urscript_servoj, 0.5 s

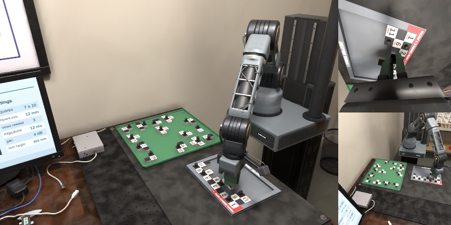R joints -35 42 94 0 44 -82, 466 285 844, 1 0 -100, 89 46 0, 11. Torso joints 475. Base. Camera 936 817 1441, -39 -80 -45, -89 46 -4
servoj([-0.6140, 0.7287, 1.6437, -0.0046, 0.7651, -1.4287])
rq_move(226)
set_torso([0.475])
set_base([0.000, 0.000, 0.0000])

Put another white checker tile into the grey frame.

servoj([-0.6141, 0.7681, 1.6412, -0.0040, 0.7259, -1.4250])
rq_move(255)
set_base([0.000, 0.000, 0.0001])
